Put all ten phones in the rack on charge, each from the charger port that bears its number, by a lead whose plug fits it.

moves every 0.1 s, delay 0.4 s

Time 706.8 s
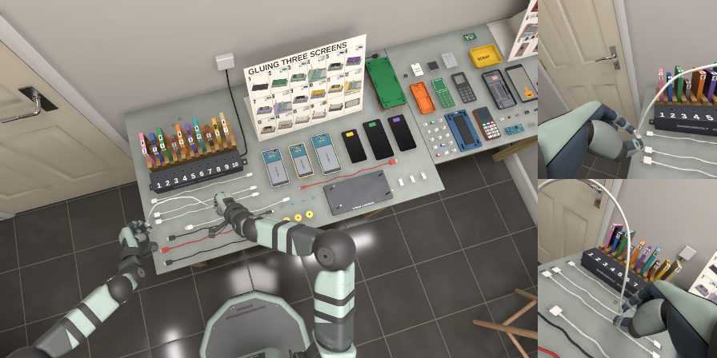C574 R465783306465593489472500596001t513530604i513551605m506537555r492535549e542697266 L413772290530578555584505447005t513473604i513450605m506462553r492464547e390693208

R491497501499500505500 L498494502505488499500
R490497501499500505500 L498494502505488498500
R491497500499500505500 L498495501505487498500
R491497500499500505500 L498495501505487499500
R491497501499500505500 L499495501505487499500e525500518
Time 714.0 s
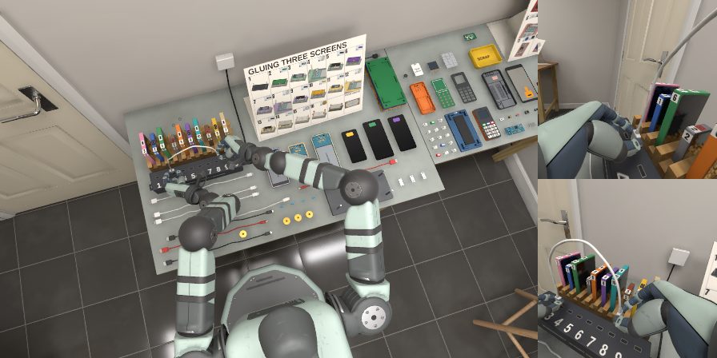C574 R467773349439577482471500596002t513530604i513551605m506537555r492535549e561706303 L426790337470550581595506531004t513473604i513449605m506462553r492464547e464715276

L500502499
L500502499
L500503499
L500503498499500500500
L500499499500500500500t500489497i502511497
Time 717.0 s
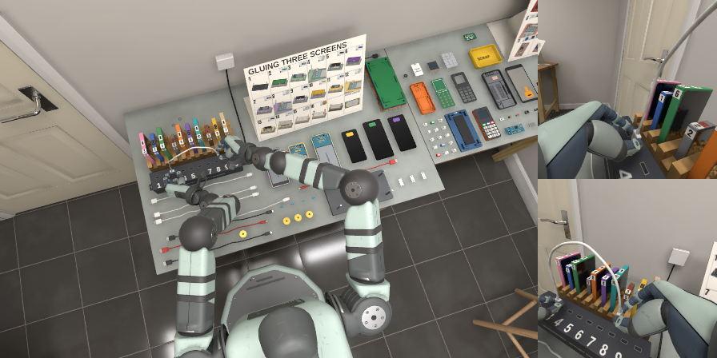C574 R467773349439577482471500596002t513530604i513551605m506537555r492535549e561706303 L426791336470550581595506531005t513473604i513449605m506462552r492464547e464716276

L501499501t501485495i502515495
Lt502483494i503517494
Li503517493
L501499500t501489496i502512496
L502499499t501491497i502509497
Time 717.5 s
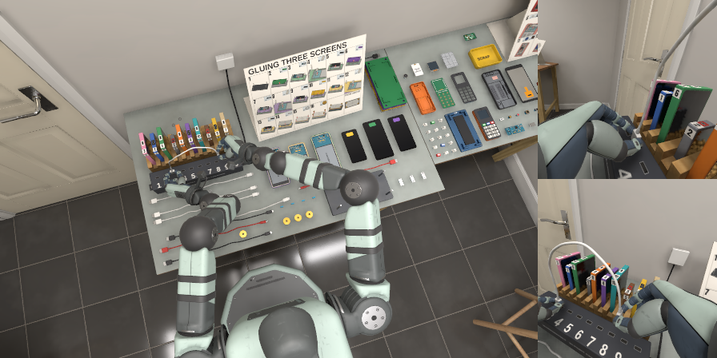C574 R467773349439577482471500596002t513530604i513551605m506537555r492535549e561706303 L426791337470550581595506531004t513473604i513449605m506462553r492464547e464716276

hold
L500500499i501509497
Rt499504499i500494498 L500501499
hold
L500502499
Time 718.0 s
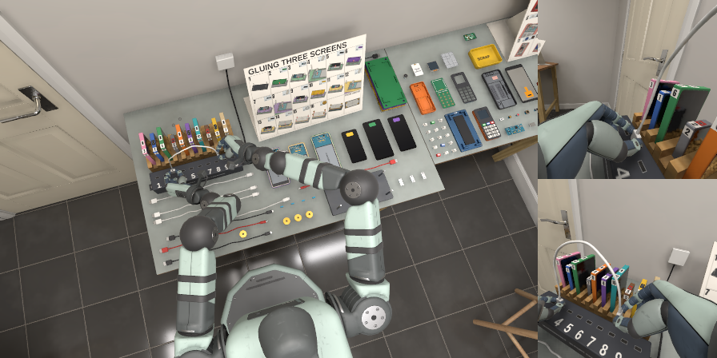C574 R467773349439577482471500596002t513530604i513551605m506537555r492535549e561706303 L427791337470551581595506531004t513473604i514449606m506462553r492464547e464716276

L500502499
Lt501490497i502511496
L500502498t501487496i502513495
Lt501485495i503515495
L500501499t501483494i503517494
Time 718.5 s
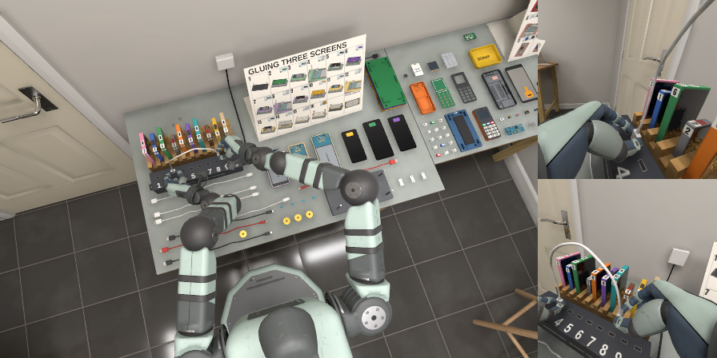C574 R467773349439577482471500596002t512529604i513550605m506537555r492535549e561706303 L427791337470550581595506531004t514473604i513449605m506462553r492464547e465717276

Lt501481493i503519493
Lt501480492i503520491
hold
L500500499
Rt502505499 L501499499
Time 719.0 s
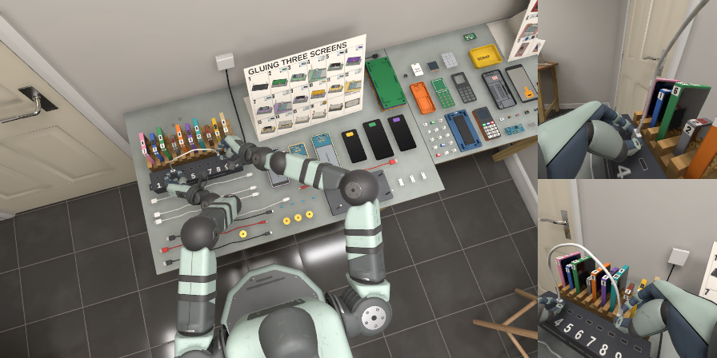C574 R467773349439577482471500596002t512529604i513550605m506537555r492535549e561706303 L427792337470550581595506531004t514472604i514449606m506462553r492464547e465717276

hold
L500498498
L499498498t501483494i503518493
Lt501486496i503515495
L499500499t500492497i501509497m500500499
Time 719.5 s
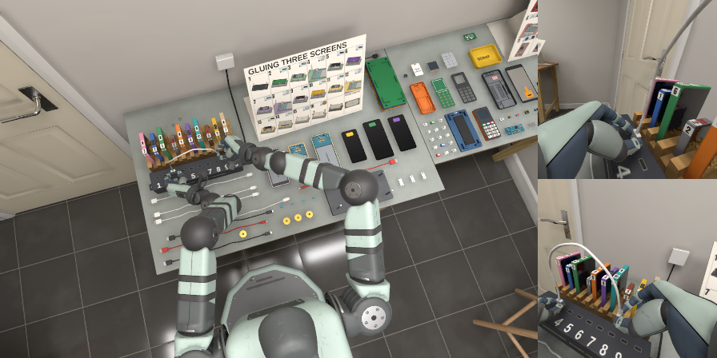C574 R467773349439577482471500596002t512529604i513550605m506537555r492535549e561706303 L427792337470550581595506531003t513472604i513449605m506462553r492464547e465717276

hold
L499501499
L500502499
Rt500505499i501495499 Lt500490497
L500501499t500488497i502511496m500500501
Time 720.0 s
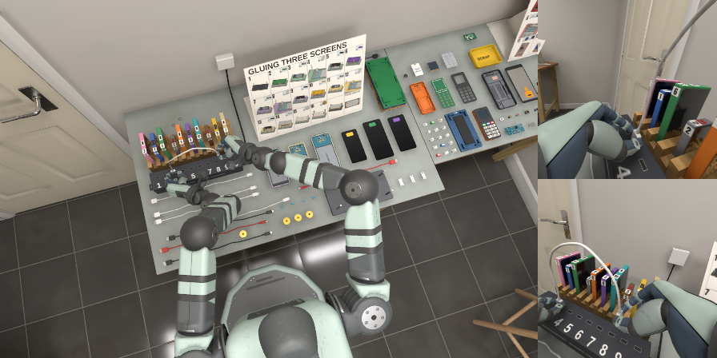C574 R467773349439577482471500596002t513529605i513550605m506537555r492535549e561706303 L427791337470550581595506531005t513473604i513449605m506462552r492464547e464717276

L499500499t500486496i502514495
L500499501t501484495i503516494
Lt501482493i503518493
L501498500t501481493
Lt500488496i502512496
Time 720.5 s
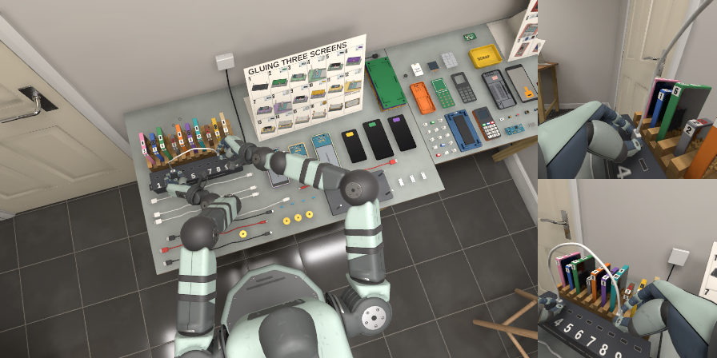C574 R467773349438577482471500596002t513529605i513550605m506537555r492535549e561706303 L426792337470550581595506531004t513473604i513450605m506462553r492464547e464717276

L502499498t500492498i502509497
L501500498
L501501499
L500502499
hold
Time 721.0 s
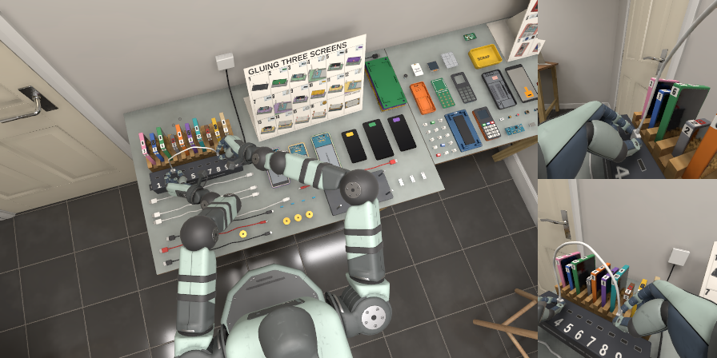C574 R467773349439577482471500596002t513529605i513550605m506537555r492535549e561706303 L427791337470551581595506531004t512473604i513449605m506462553r492464547e465717276

L499501499t502489497i501510497
L499500499t501486496i501513496
L500499499t502484495i502515495
Lt502483494i503518493
L501499498t502482493i504520492
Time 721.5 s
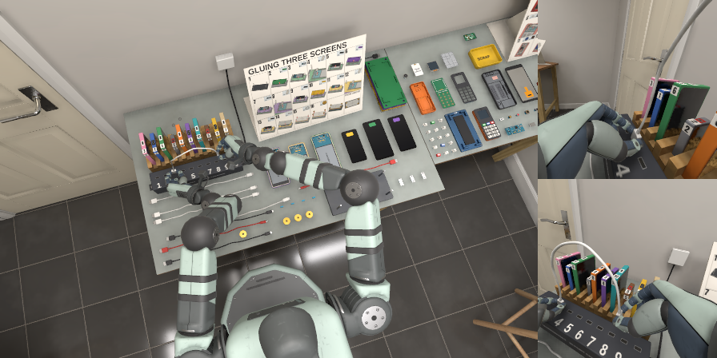C574 R467773349438577482471500596002t513529605i513550605m506537555r492535549e561706303 L427792337470550581595506531005t513473604i514449605m506462553r492464547e465717276

L500498496t501485495i501516494
L499497498t500490497i497511496m500500499
L499498501t502487496i497512495
L500501501t503490497i501509497
L501503499
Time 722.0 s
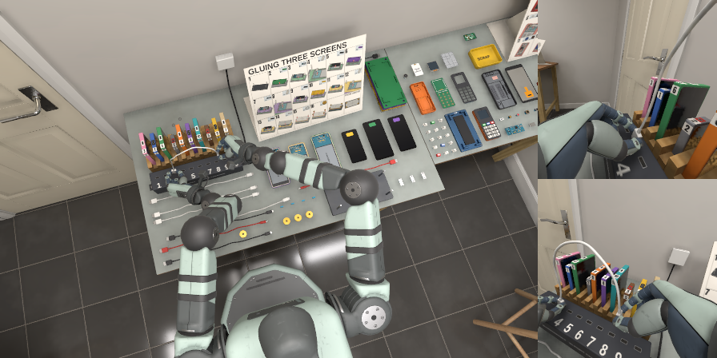C574 R467773349439577482471500596002t513529605i513550605m506537555r492535549e561706303 L427792337471551581595506531004t513473604i519450606m506462553r492464547e465717276

L501503499t502490497
Lt501488496i502512496
L500501498t501486495i502514495m500500501
L500500497500500499500t501484494i502517493
L500500499t501483493i502519492
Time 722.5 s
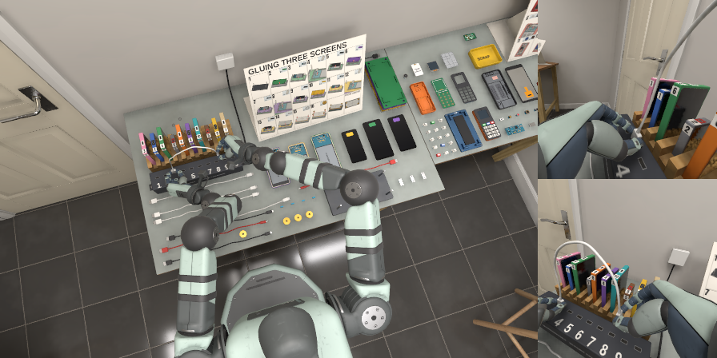C574 R467773349439577482471500596002t513529605i513550605m506537555r492535549e561706303 L427792337470550581595506531004t514473604i514449606m506462552r492464547e465717276

Lt501481492i503521491
Lt502480492
L501501499
L500501498t501485494i501517493
L499500498t501485495
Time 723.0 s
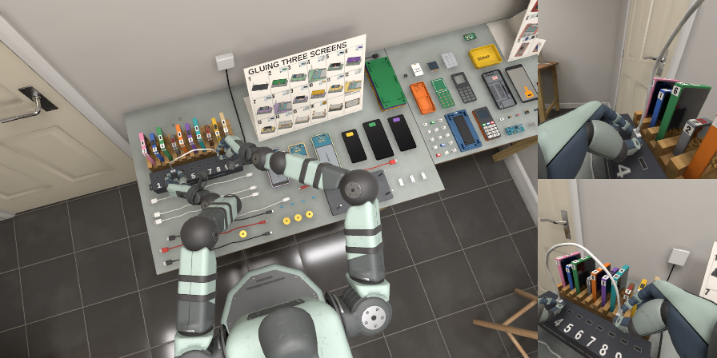C574 R467773349439577482471500596002t513529605i513550605m506537555r492535549e561706303 L427792337470550581595506531003t514472604i513449605m506462553r492464547e465717276

L498499498t502483494i502519492
L499500500t502481493i504520492
L500500500
L500500499t501482494i500517493
Lt501483494i503516494
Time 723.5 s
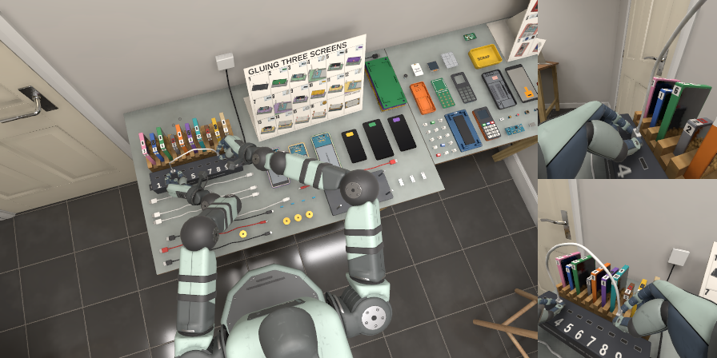C574 R467773349439577482471500596002t513529605i513550605m506537555r492535549e561706303 L427792337470551581595506531004t514472604i515450606m506462553r492464547e464717276

L500502499t501481493i503519492
L498500499t501480492i501520491
L499499499
L499500499
L500501499
